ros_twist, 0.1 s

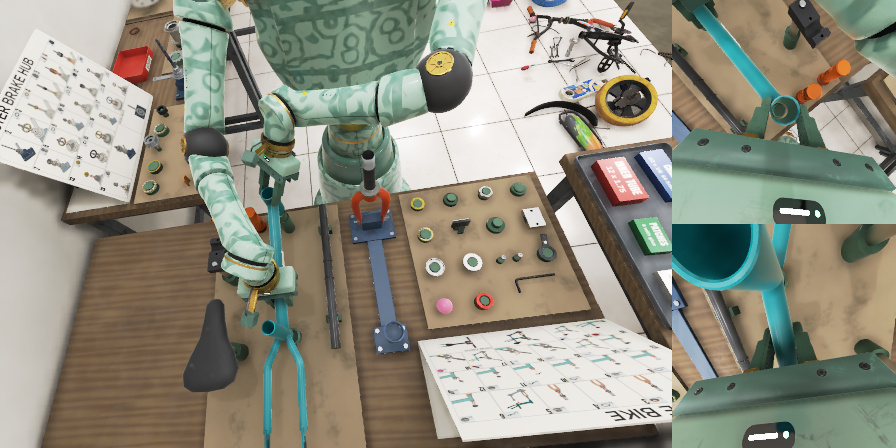R 584 -233 96, 17 0 -99, 0 -100 0, 26. L 352 -232 185, 34 -40 -85, -76 -65 0, 36. Base. Camera 746 -36 787, -44 -7 -90, 10 99 -13

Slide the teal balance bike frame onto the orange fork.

right_twist: {linear: {x: 0.007, y: 0.045, z: 0.072}, angular: {x: 0.00, y: 0.00, z: 0.00}}
right_gripper: {position: 0.016}
left_twist: {linear: {x: 0.008, y: 0.045, z: 0.074}, angular: {x: 0.00, y: 0.00, z: 0.00}}
left_gripper: {position: 0.000}
cmd_vel: {linear: {x: 0.000, y: 0.000}, angular: {z: 0.00}}
